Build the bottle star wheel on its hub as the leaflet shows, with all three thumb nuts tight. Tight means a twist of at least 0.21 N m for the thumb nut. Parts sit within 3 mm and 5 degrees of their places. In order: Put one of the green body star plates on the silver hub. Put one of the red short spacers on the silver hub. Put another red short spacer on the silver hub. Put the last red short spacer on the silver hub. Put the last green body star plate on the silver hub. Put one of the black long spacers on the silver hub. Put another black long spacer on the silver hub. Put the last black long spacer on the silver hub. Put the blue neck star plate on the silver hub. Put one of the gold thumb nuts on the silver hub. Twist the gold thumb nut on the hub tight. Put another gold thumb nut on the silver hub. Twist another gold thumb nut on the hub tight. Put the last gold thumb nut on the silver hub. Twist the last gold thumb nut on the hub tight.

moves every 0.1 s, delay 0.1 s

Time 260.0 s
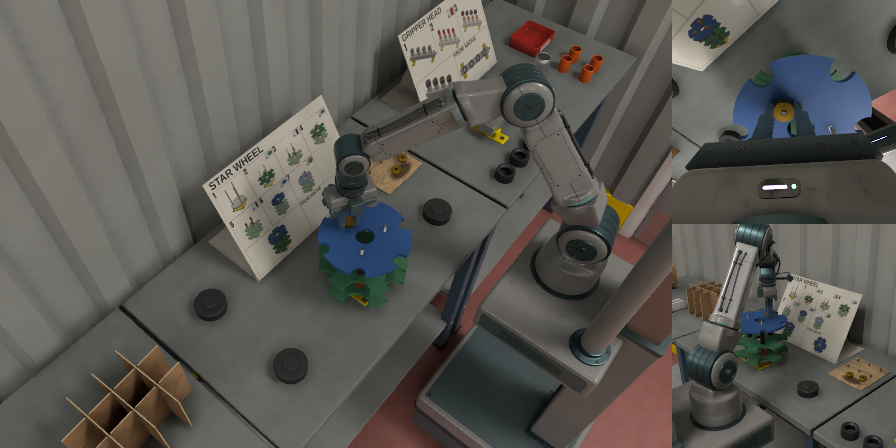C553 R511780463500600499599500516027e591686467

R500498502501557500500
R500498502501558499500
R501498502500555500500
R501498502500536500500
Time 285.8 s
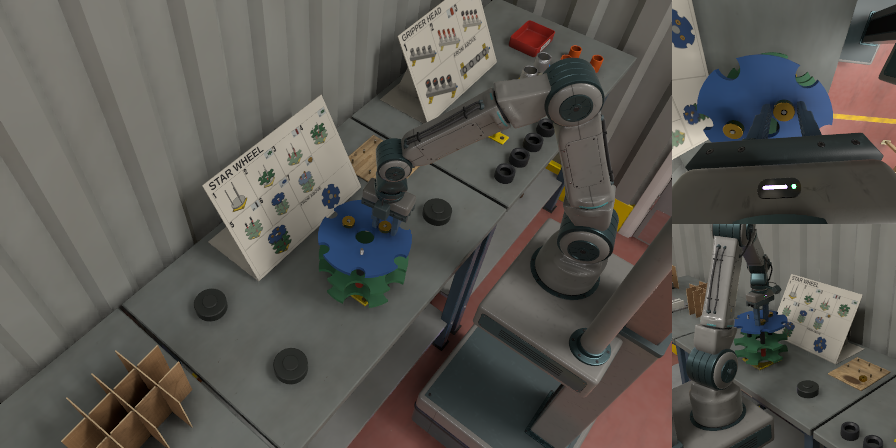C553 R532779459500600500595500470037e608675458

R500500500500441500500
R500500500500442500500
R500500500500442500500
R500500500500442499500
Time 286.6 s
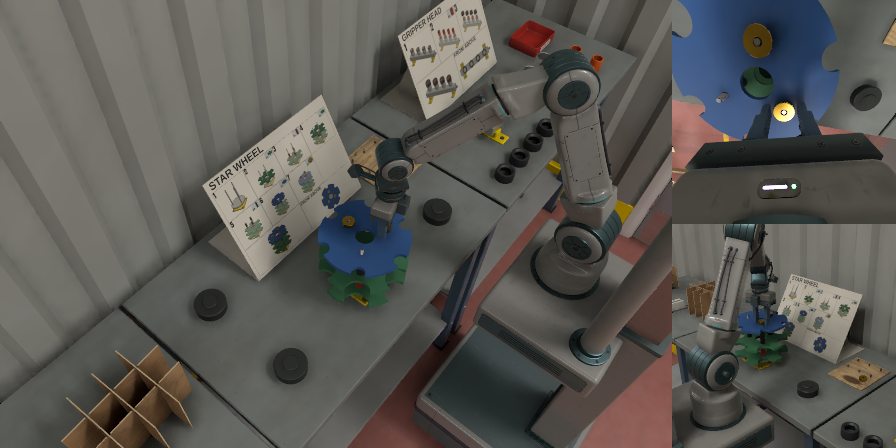C553 R532779459499600500520500598037e609677467

R500500500500442500500
R500500501500442500500e500506519
R501500500500441500500
R500500500500442500500
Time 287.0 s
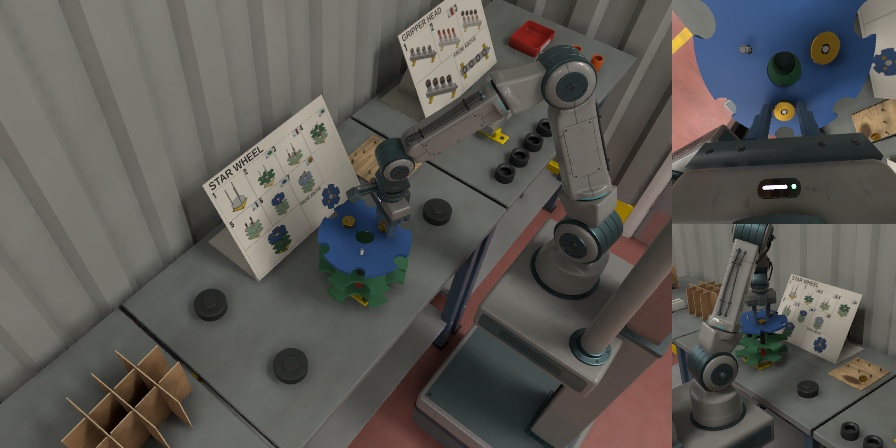C553 R532779459499600499440500580037e609679474

R500500500500442500500
R500500500500442500500
R500500501500442500500e498512526
R500500500500442500500
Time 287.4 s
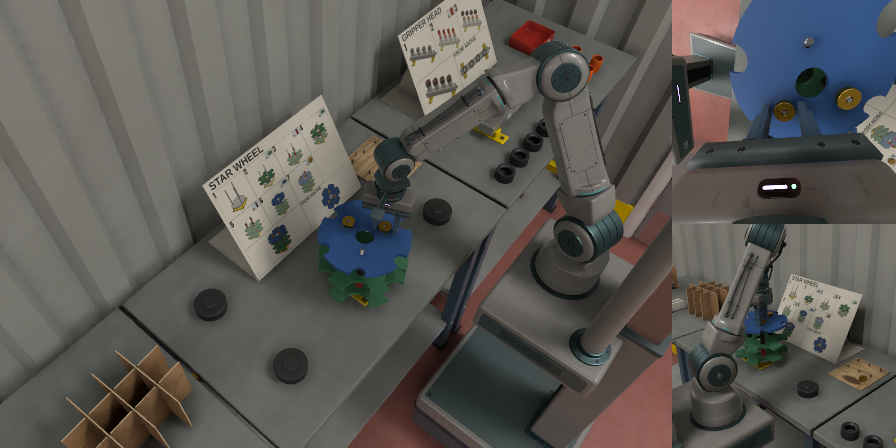C553 R532779459500600499400500510037e608683483

R500500500500442500500
R500500500500442500500
R500500500500446500500
R500500500500465500500
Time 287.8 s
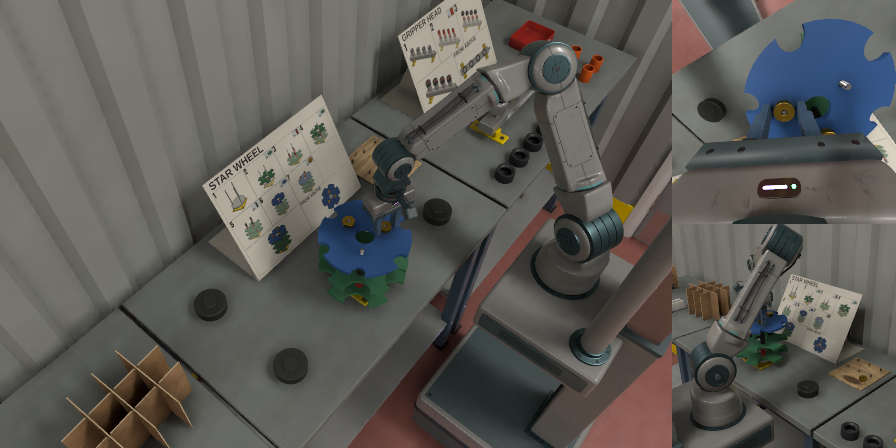C553 R532779459500600500425500434037e607689493

R500500500500486500500
hold
hold
hold
hold
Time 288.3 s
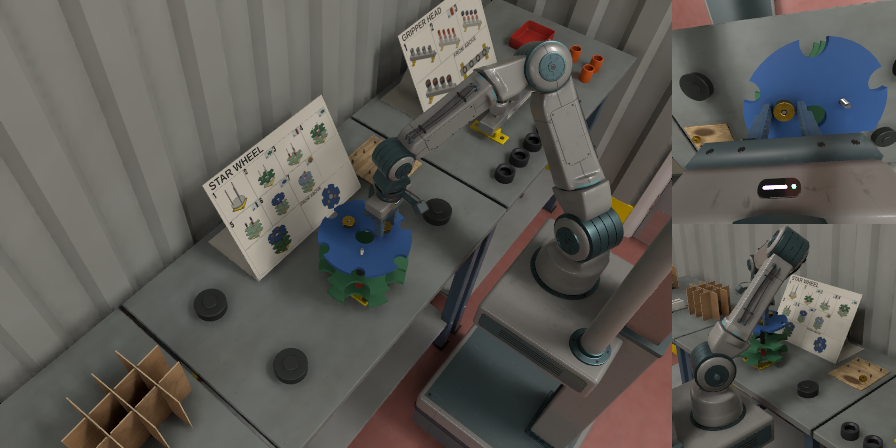C553 R532779459500600500434500425037e606690495

R500501500
hold
hold
hold
R501500499500523500463
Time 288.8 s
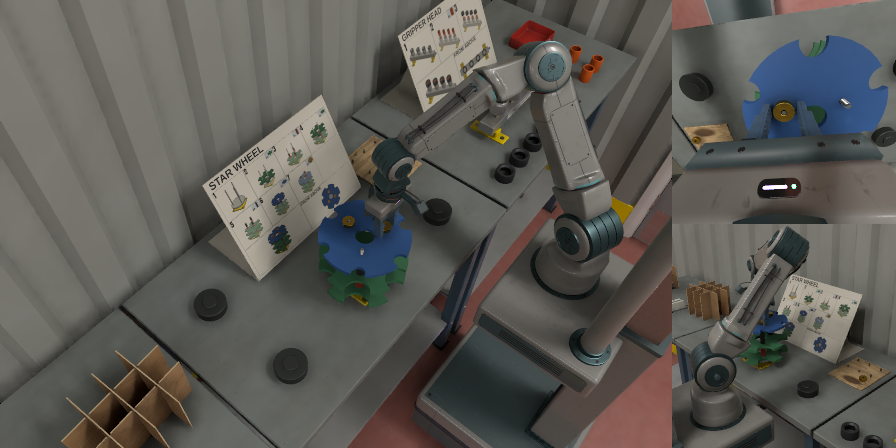C553 R532779459500600500433500425037e606690495

R501500500500546500500e503486481
R500500500500558500500
R501500500500559500500
R501500500500558500500
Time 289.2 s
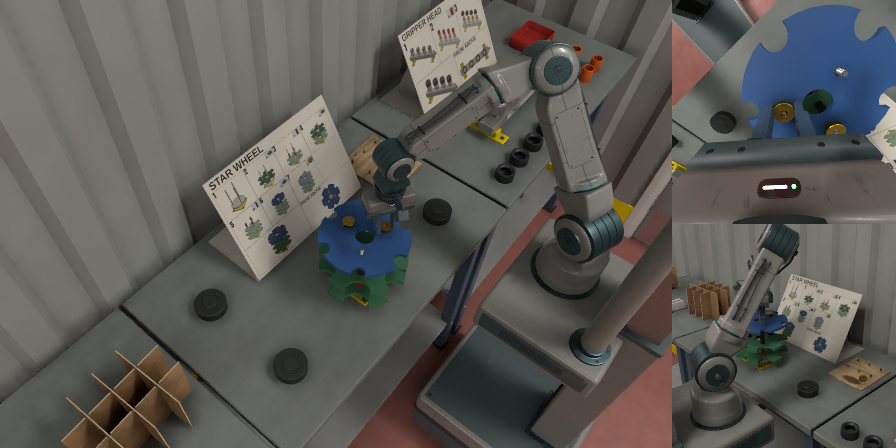C553 R532779459500600499401500489028e607684486

R501500500500558500500
R501499500500558499500
R501499500500558499500e500493480
R501499500500558499500
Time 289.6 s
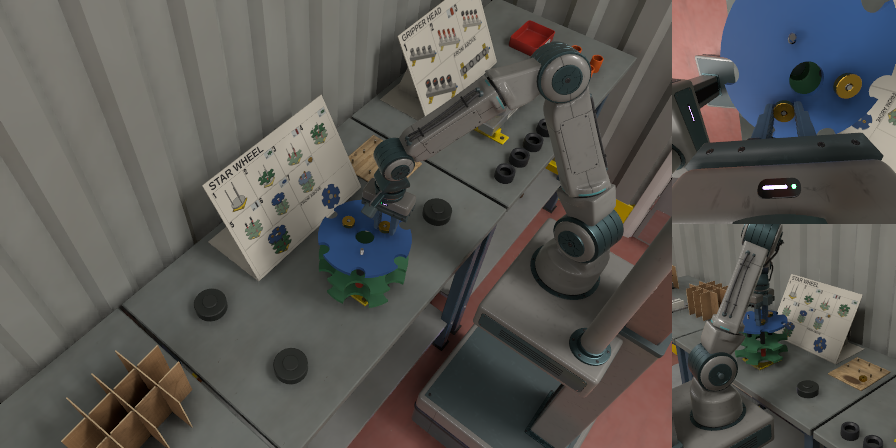C553 R532780459500600499425500566028e608680476

R501499500500558500500
R501499500500558500500
R501499500500558499500
R501499500500559499500
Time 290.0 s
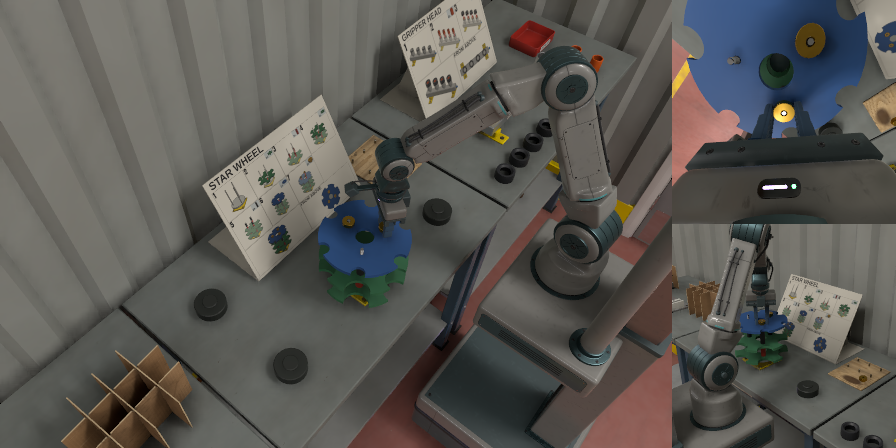C553 R532780459499600499499501600028e608677468

R501499500500559500500
R501499500501558500500
R501499500500558500500
R501499500500558500500
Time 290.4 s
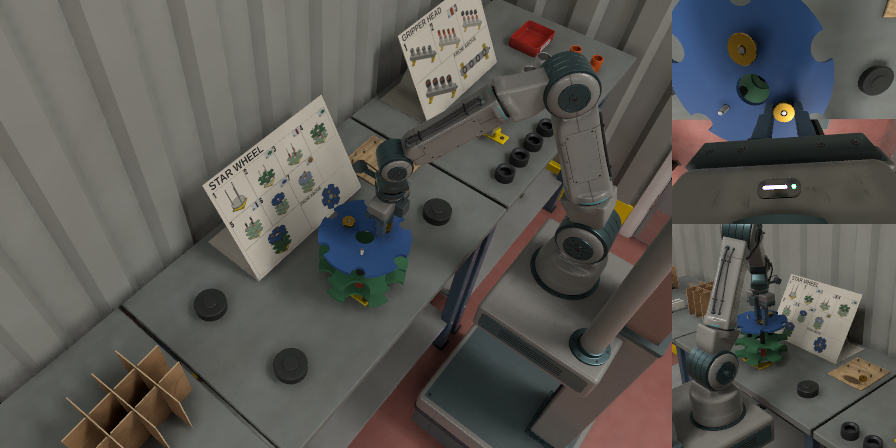C553 R532780459499600500574501568028e608676462

R501499500500558500500e499499493
R500499500500558500500
R500499500500558500500
R500499500500558500500
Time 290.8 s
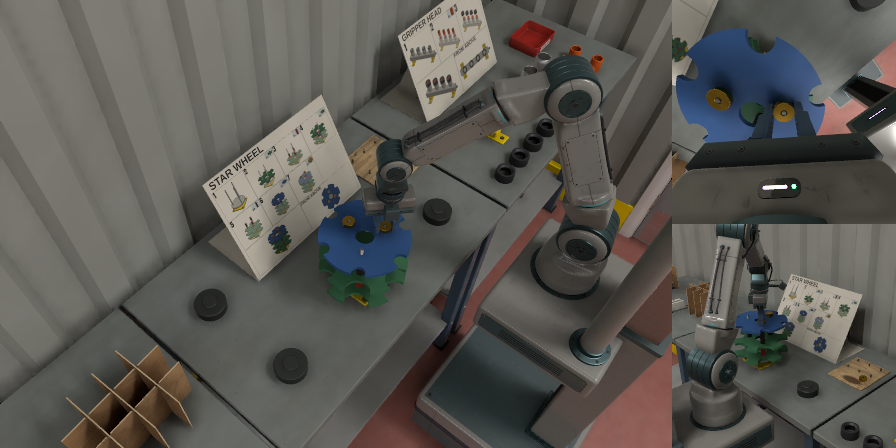C553 R532780459500600500600500491028e608676459

R500499500500558500500
R501499500499559500500
R501499500500559500500
R501499500500558500500
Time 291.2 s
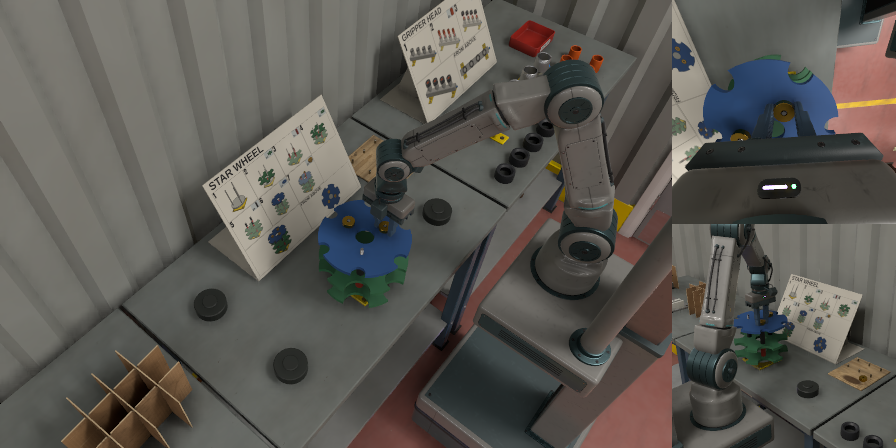C553 R532780459500600500560500420028e607675455

R500499500500554500500
R500499500500535500500
R500499500500514500500
hold
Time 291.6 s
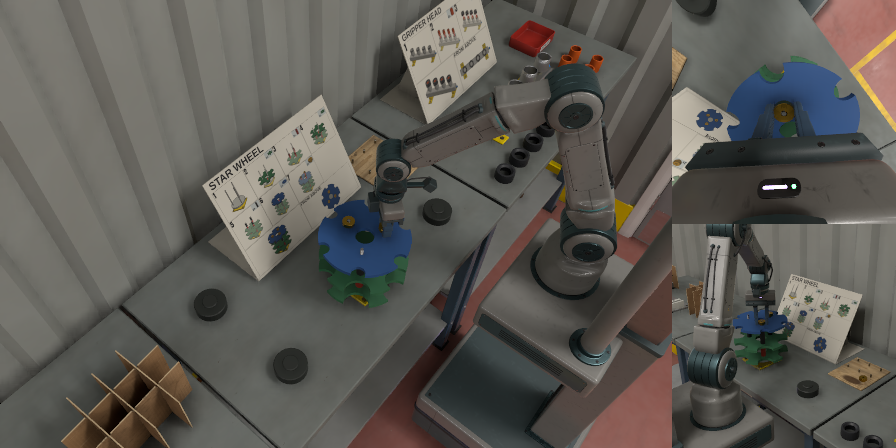C553 R532780459500600500512500401027e607675453

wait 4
R500498500
hold
hold
R500498500500478500510
R500498500500455500500
R500499500500445500500
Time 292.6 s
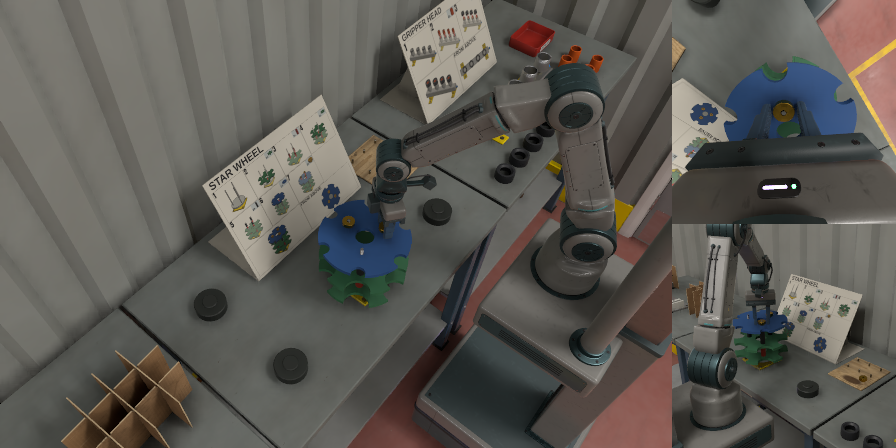C553 R532779459500600500541500409037e607675454

R500500500500444500500e501501511
R500501500500444500500
R501500501500444500500
R501500500500444500500
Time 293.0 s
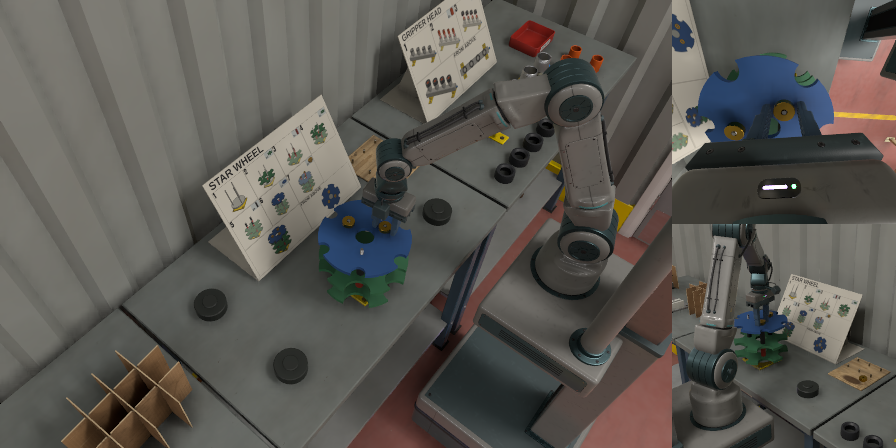C553 R532779459500600500594500466037e608675458

R500500500500444500500
R500500500500444500500
R500500500500444500500
R500500500500444500500
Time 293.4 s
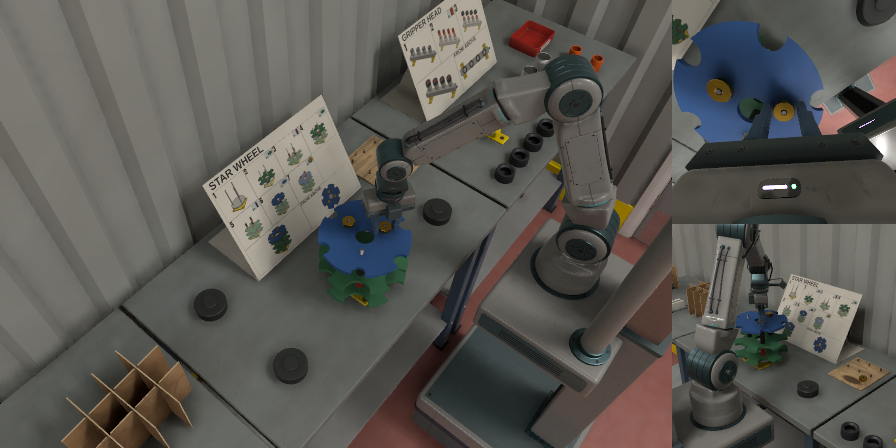C553 R532779459499600500590501545037e608676461

R500500500500444500500
R500500500500444500500e500503514
R501500500500444500500
R500500501500444500500
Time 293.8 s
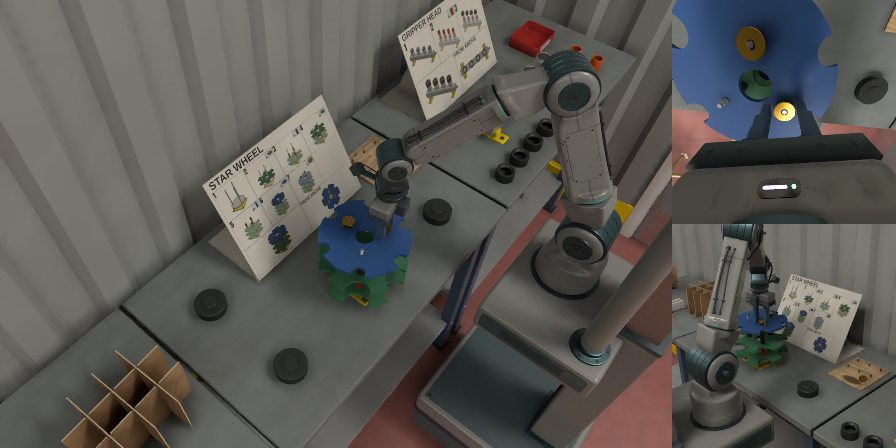C553 R532779459499600500530501595037e609677466

R500500500500444500500
R500500499500444500500
R500500500500444500500e500506517
R500500500500444500500
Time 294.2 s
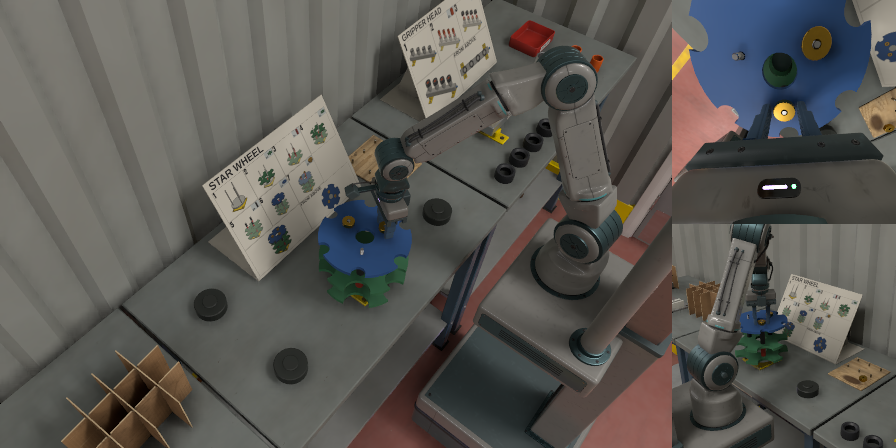C553 R532779459500600499452501588037e608678472

R500500501500444500500
R501500500501444500500
R501500500500444500500e499509523
R500500500500444500500
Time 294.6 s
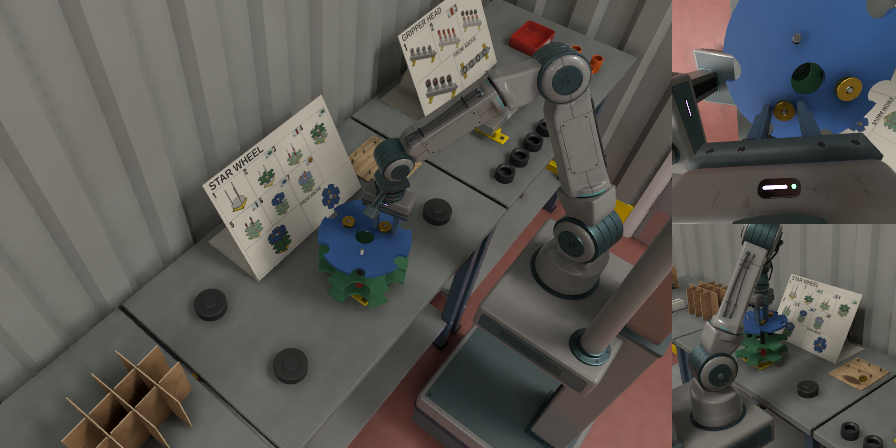C553 R532779459500600499403500526037e608681480

R499500501500448500500
R500500500500467500500
R500500499500487500500
hold
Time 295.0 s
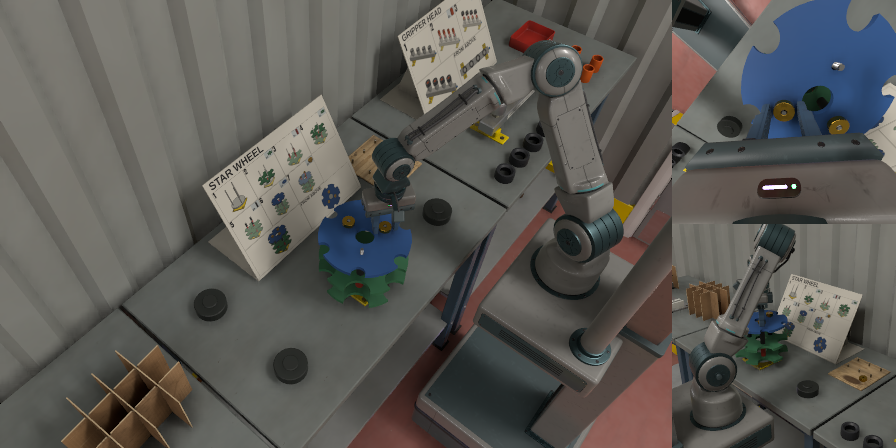C553 R532779459500600500403500476037e607685486

hold
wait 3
R501501500
hold
hold
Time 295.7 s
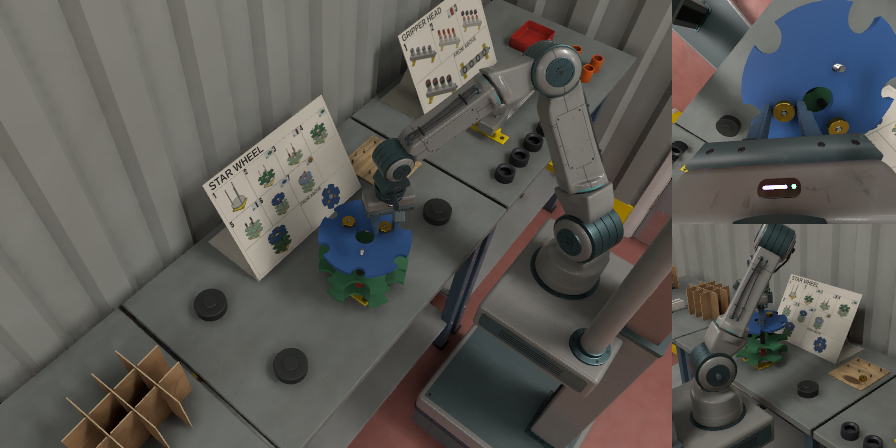C553 R532780459500600500403500477037e607684486

hold
R500500500500523500463
R500500500500546500500
R501499500500557500500e502490479
